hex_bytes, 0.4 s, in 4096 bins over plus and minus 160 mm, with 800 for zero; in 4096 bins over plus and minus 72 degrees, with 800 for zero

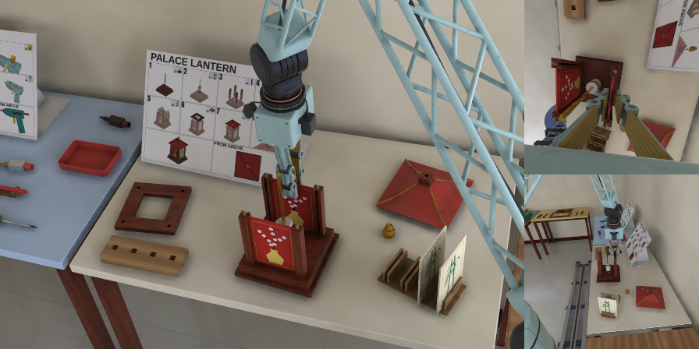R -48 1136 1129, 0 100 -1, 40 0 92, 16. Base. Camera 1318, -7 70 72, 99 10 0

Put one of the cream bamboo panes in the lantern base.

70C82154B7FC801728E8B800800800
